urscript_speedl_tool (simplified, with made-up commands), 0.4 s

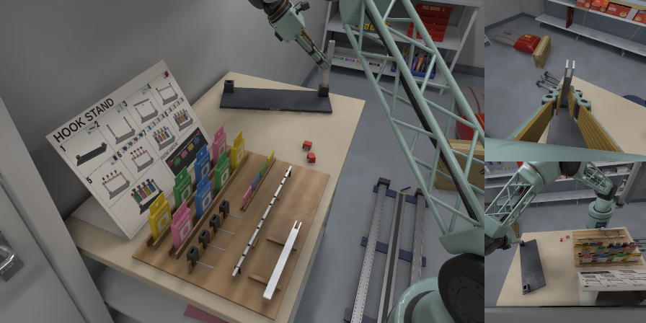R 305 531 1199, 70 71 -5, -7 1 -100, 15. Base. Camera 1529, 1 64 76, 100 -1 0

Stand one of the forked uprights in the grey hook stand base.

speedl(in_tool([0.000, 0.000, 0.000, 0.00, 0.00, 0.00]), a=5)
rq_move(217)
set_base([0.000, 0.000, 0.000])
